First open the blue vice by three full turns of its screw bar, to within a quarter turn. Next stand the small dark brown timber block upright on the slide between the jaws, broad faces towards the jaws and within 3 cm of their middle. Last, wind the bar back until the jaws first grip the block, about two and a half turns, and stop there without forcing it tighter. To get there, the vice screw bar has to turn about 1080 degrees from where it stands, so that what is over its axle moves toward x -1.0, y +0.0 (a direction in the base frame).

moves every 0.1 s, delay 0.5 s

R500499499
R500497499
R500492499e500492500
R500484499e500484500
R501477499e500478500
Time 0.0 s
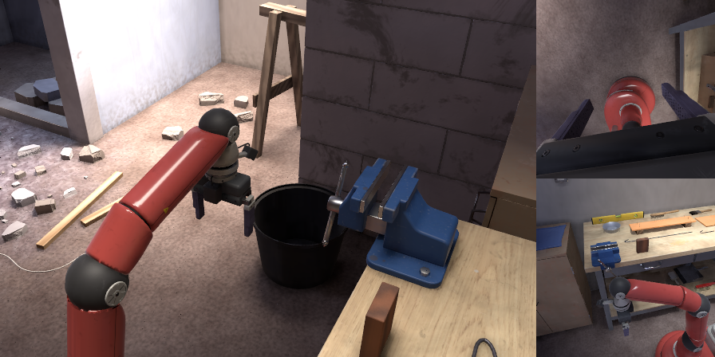C534 R478678468500600500588500453110e432655404

R501472499e501478502
R500473499e501478502
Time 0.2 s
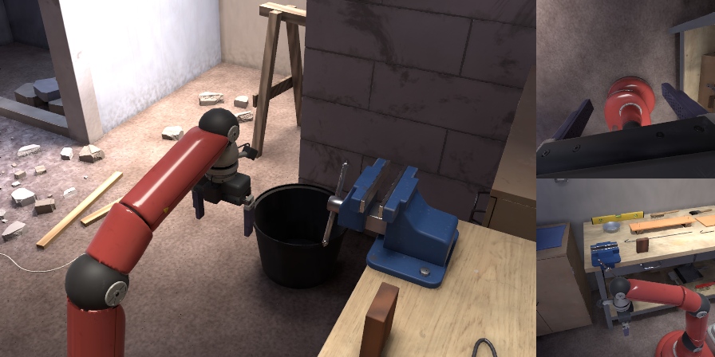C534 R478677468500600500588500453110e432655404

R500475499e501479501
R500478499e500479500
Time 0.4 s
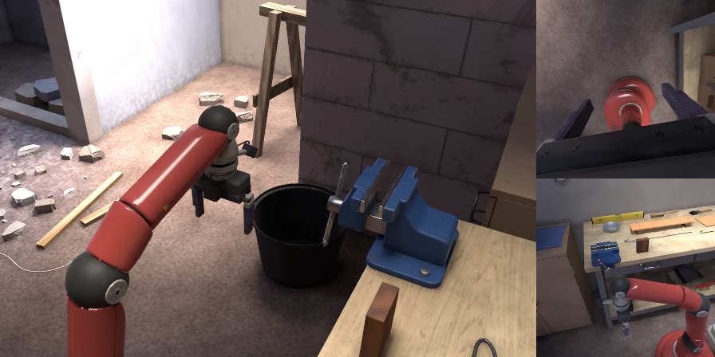C534 R478675468500600500588500453110e432655404

R501479499e500478500
R500478499e500478500
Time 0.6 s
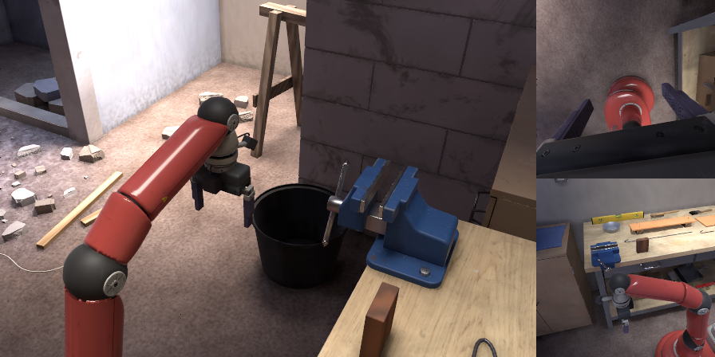C534 R478670468500600500588500453110e432650404

R500478499e500478500
R500478499e500478500
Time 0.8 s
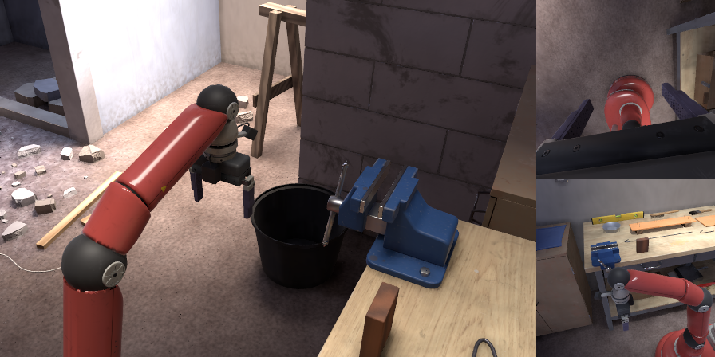C534 R478665468500600500588500453110e432646405

R500481499e499478499
R501486499e498479497
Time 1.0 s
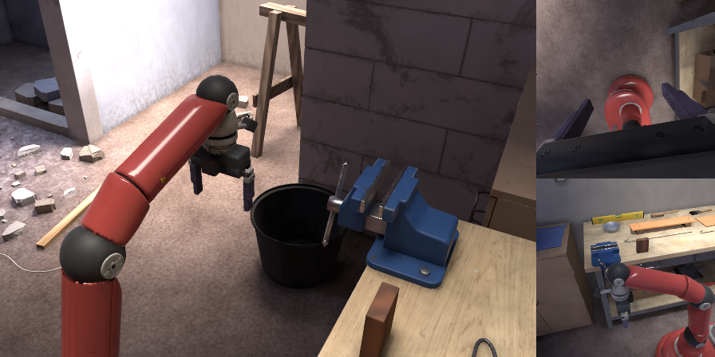C534 R478660468500600500588500453110e432641405

hold
hold
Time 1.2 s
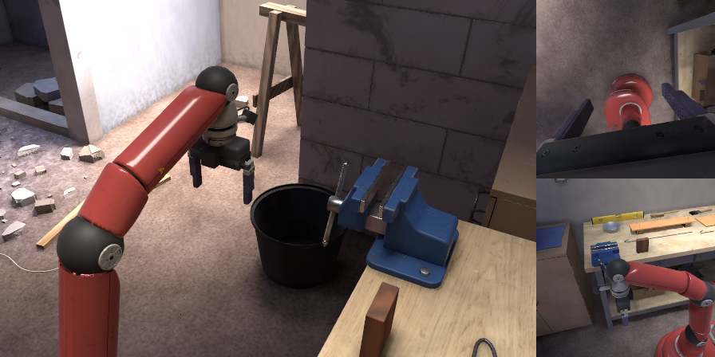C534 R478655468500600500588500453110e432637405

hold
hold
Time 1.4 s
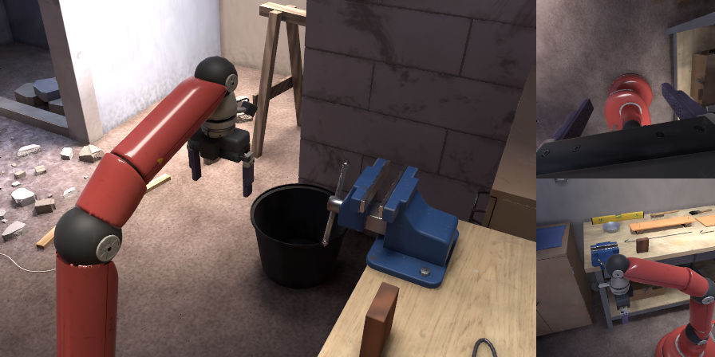C534 R478651468500600500588500453110e432632405

hold
R509500493503507492460
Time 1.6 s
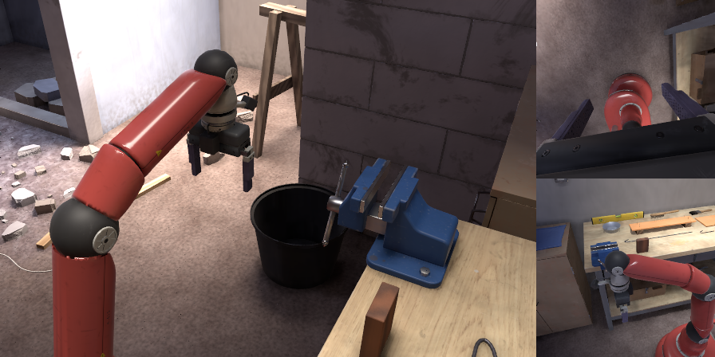C534 R478649468500600500588500453110e432628404

R519501487505514484460
R523499484507518480460
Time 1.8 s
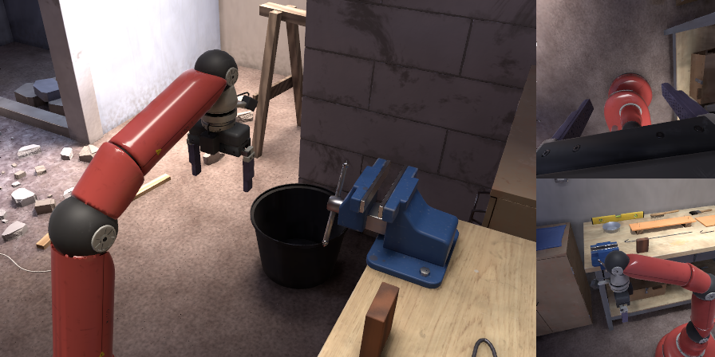C534 R478649468500600500588500453110e432627404

R525500486507519480460
R525500485506518480460
R525500484506518480460
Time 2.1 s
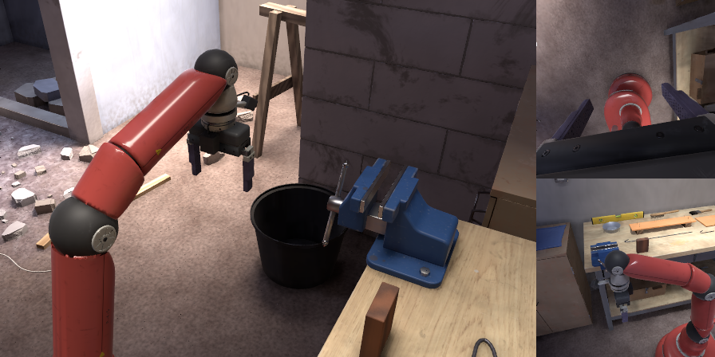C534 R478649468500600500588500453110e432627404

R524500484507518480460
R524500485507518480460
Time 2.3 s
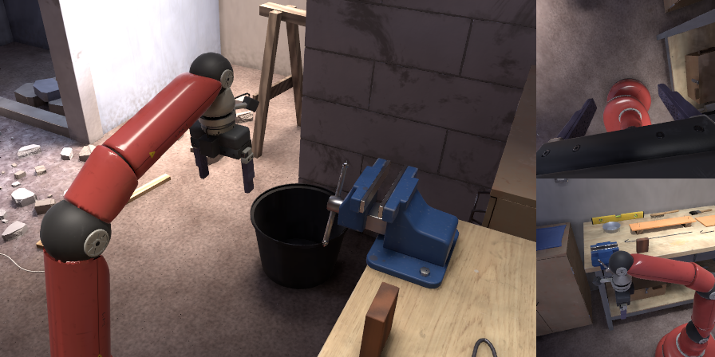C534 R482649466511599502583492445092e429626399

R523500485506518480460
R523500485506518480460
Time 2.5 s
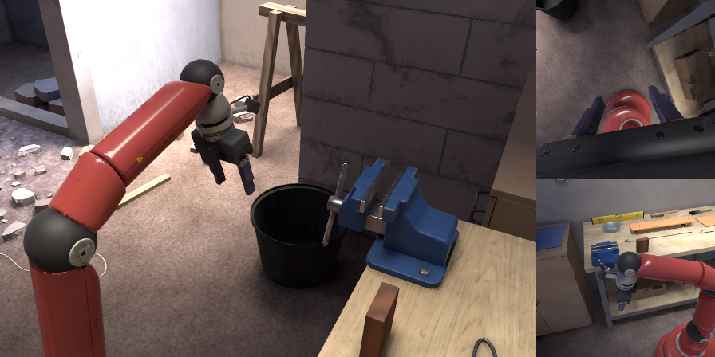C534 R487649463525597505573484434070e426625394

R524501484506518480462
R524500483506518480500
